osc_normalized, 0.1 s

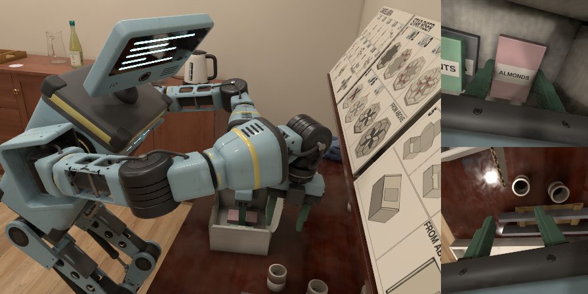R 626 -231 195, -10 -1 -99, 99 11 -10, 56. L 505 7 16, 0 0 -100, -10 99 0, 54. Base. Camera 609 -874 669, -18 88 -43, 98 22 4

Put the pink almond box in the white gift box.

[0.000, 0.000, 0.000, 0.000, 0.000, 0.000, -0.03, 0.000, 0.000, 0.000, 0.000, 0.000, 0.000, 0.08, 0.000, 0.000, 0.000]
